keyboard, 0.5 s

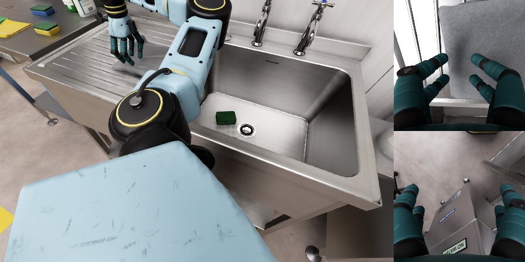R 427 268 -177, 0 100 0, -34 0 94, 112, tips 19 -66 131, 19 66 131, -19 66 131, -19 -66 131. L -232 343 580, -1 100 0, 39 1 92, 31, tips 18 24 131, 19 -24 131, -19 -24 131, -19 24 131. Camera 1302, 0 80 59, 100 0 0

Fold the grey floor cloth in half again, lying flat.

L> d47 r36 w77 i12 e2 j26 z7 thumb 0 3 0 index 0 -4 0 middle 0 -4 0 ring 0 5 0
